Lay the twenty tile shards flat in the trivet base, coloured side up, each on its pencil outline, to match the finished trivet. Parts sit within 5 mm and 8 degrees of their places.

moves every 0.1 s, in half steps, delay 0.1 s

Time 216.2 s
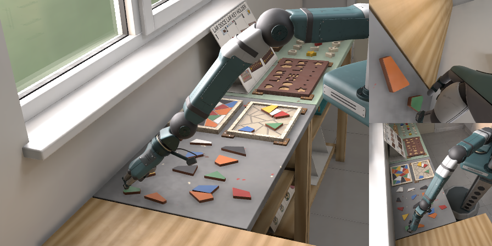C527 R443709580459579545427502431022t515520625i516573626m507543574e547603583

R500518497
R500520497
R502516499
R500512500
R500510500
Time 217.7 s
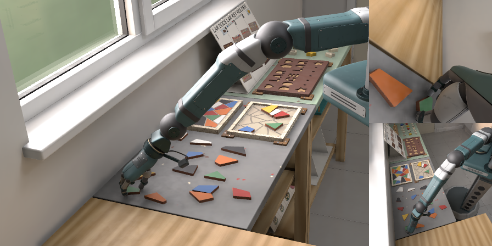C527 R442715579478591535416501446022t515520625i516573626m507543574e546612584

R494500502481524490500
R493498504482524492500
R493500504481524493500
R493498504482524494500
R494498505482524494500
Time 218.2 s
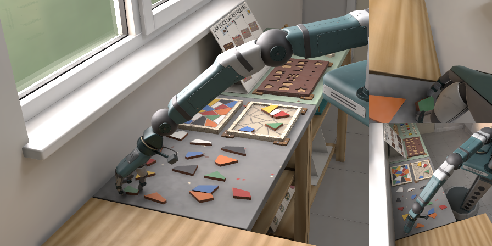C527 R440715579493597522406501467023t515520625i516573626m507543574e546618585

R494498505482526497500
R494500505482526497500
R495500504482526497500
R495500504482526500500
R495500507482524500500
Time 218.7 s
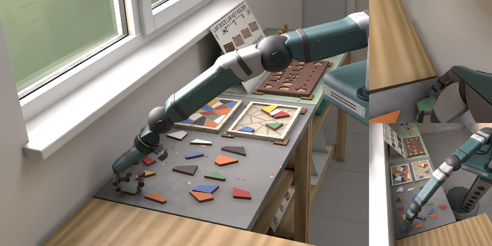C527 R439715580500600505400500491023t515520625i516573626m507543574e547622587

R495500507483524499500
R497500505482526500500
R497500505482526500500
R497498508483526502500
R498500507481526503500
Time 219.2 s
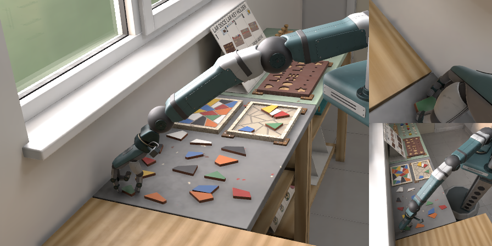C527 R438715581499599488401501515023t515520625i516573626m507543574e547623588

R498500507483526504500
R499500508481524506500
R501500507481524506500
R500500506481524506500
R500502506481524509500
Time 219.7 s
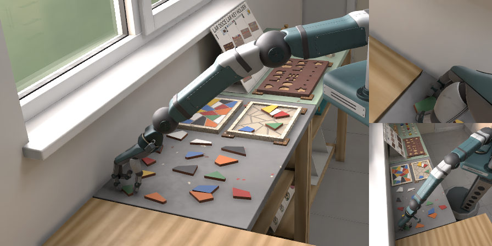C527 R437715582490595472407501538023t515520625i516573626m507543574e546620589

R501500507482522510500
R504500507481522511500
R504502507481522511500
R502502506482518510500
R503500503487514509500
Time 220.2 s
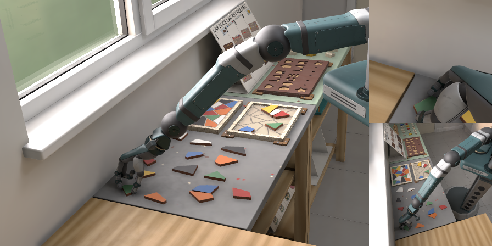C527 R437715583473587459417501556023t515520625i516573626m507543574e546616591

R503500503490510506500
hold
R501502502498502501500
hold
R500500500
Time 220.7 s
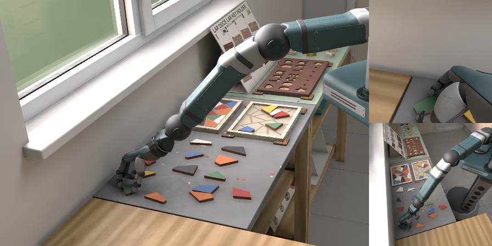C527 R437715584467583455421502561023t515520625i516573626m507543574e546615591

R500498500
R500494500
R500488500
R500484500
R500482500
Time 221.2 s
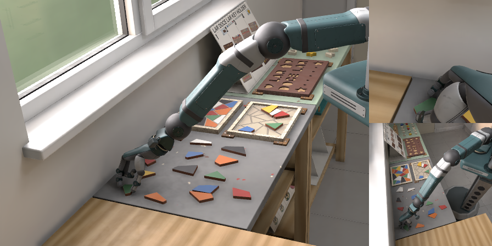C527 R437713584467583455421501561023t515520625i516573626m507543574e546614591

hold
R500496500
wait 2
Rt500499500i499502500
Rt500493501i499510501
Rt500481501i499522501
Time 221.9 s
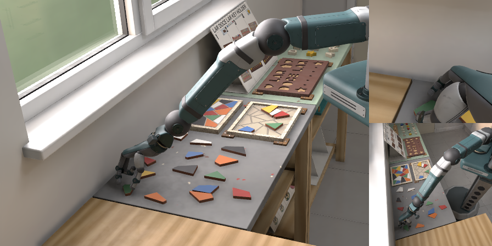C527 R437711584467583455421502561023t515520625i515574626m507543574e546612591

Rt500473500i500528499
Rt500474498i501523497
hold
hold
hold
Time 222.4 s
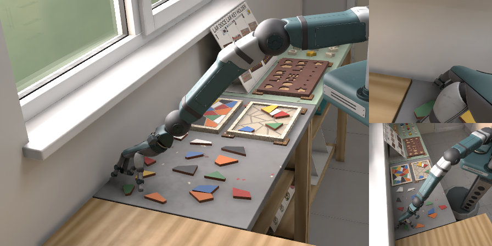C527 R437711584467583455421502561070t515489623i515605624m507543574e546612591

hold
R500500500505496496500t500514501i500489501
R499500498512490492500t500517499
R499500498516484488500t500516497i500487501
R499500498519480489500t500511491i500487490
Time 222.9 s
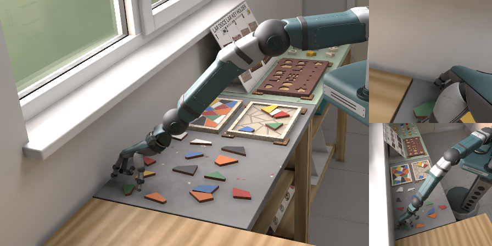C527 R437712583473587458418501557052t515502624i515595625m507543574e546612591

R499502498522476489500t501512484i500486485
R499504498522474489500t501510486i501488483
R499504498523474490500t501511490i501491490
R497504497522474492500t499503496i500497496
R497504497520474493500t500505499i500496499
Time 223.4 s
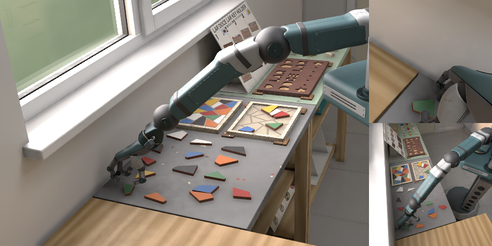C527 R437713584490596473407500536026t517518607i516576608m507543574e546617590

R500506497522472494500t500501499
R500508497521472497500t500508499i501492498m500500498
R500508497521472497500t500501500i500498500m499500500
R500508497521472497500t500507499i501492498m500500498
R500508497520474499500t500498500i500500501m500500501
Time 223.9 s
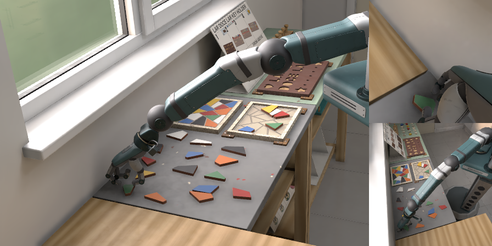C527 R437715584499600492401500511018t516524606i517570607m506543573e547625589

R502508496516478500500t501498501i500502501
R500506497511484501500
R499502498506492500500t500498501
hold
R501500502500500500500
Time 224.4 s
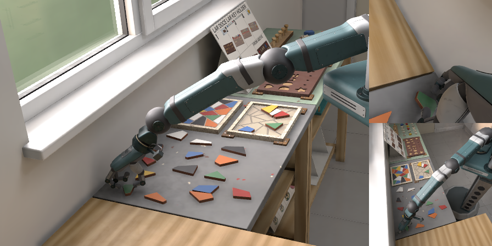C527 R437717583500600503400500495020t517522607i517571608m506543574e548631589

hold
hold
hold
R502498499e497488500
Re494482500
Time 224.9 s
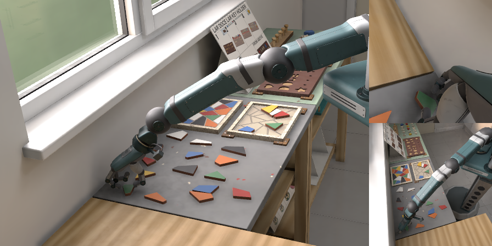C527 R437717584500600503400500495020t516522607i517571608m506543574e548631589

Re492482499
Re493484501
Re493488501
Re494492500
R500500500e497496500
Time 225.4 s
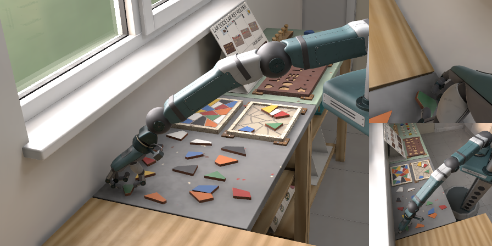C527 R437716583500600503400500495020t516522607i517571608m506543574e546627588

Re498500501
hold
hold
hold
hold
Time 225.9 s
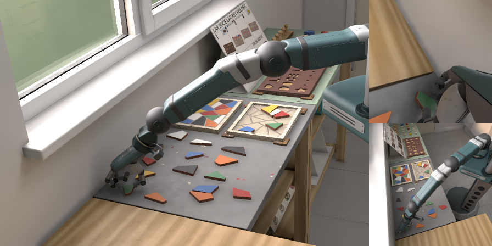C527 R437716583500600503400500495020t516522607i517571608m506543574e546626588

hold
hold
R500502500
R501506502497504500500
R501508502
R500508500
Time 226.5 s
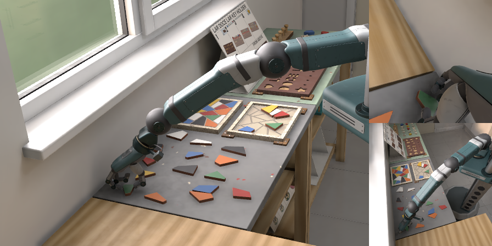C527 R437718584500600502400500497020t516522607i517571608m506543574e546627589

R500508500
R502508499
hold
R500504500
hold
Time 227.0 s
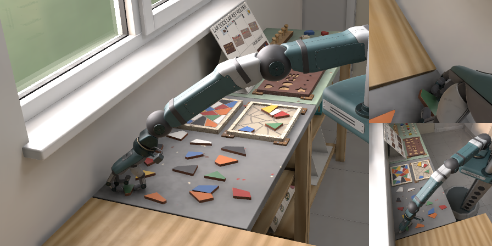C527 R437719583500600501400500497020t516522607i517571608m506543574e546629589

R500502500
R500502500
hold
R500500500
Ri499501500
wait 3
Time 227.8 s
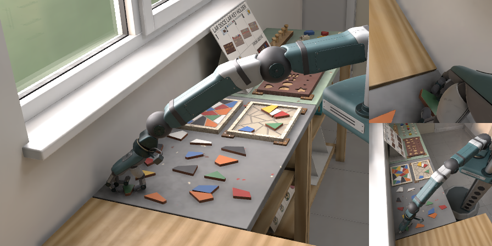C527 R437720583500600501400500497021t516522607i517572607m506543574e546630589

hold
Rt501501500
R501500502t501505500i501495501
Ri501495500
hold
Ri500495500
Ri500495500
Rt500497500i500499500
Rt499500499i500499499m500500498
Rm500500497
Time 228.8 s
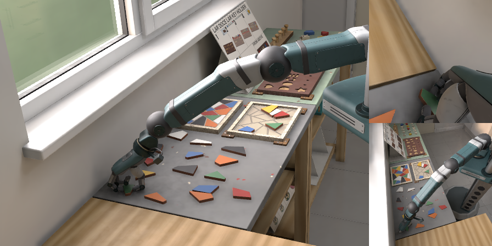C527 R437720584500600502400500497014t517525607i517566608m506543574e546630589

Rt500504499i500497499m500500497
Rm500500497
Rm500500497
R500500500m500500497
Rt500502499m500500497
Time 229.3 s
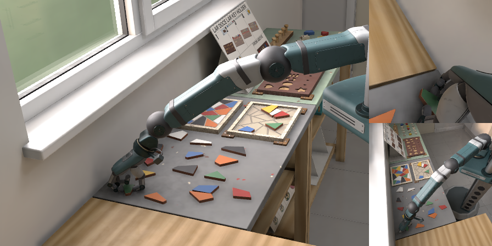C527 R437720584500600502400500497013t517526607i517566608m506544570e546630589

hold
hold
R500500500497504500500
R500500500494506500500
R501500502494508500500
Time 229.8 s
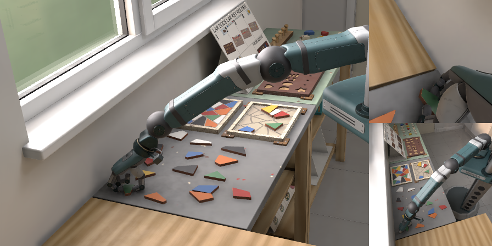C527 R437720583500600500400500499013t517526607i517566608m506544567e546630589

R501500502494508500500
hold
R500498500
R500494500
R500492500
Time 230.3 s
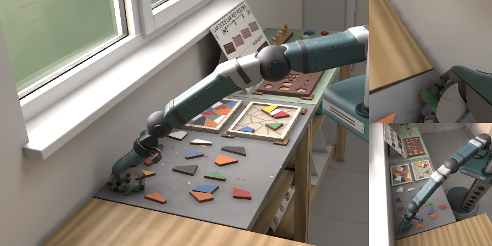C527 R437720583500600497400500503013t517526607i517566608m506544567e546629589

R500488500
R503486500
R505480503
R509476508500502500500
R517480517
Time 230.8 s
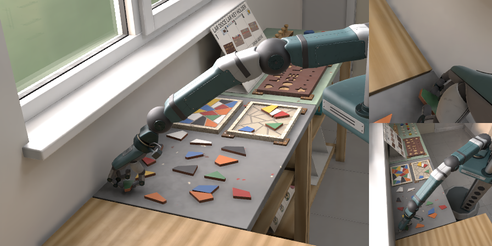C527 R438716584500600497400500503013t517526607i517566608m506544567e546625589

R524484522500504500500
R529488528500504500500
R533490532500504500500
R539492535500506500500
R541494538499506498500
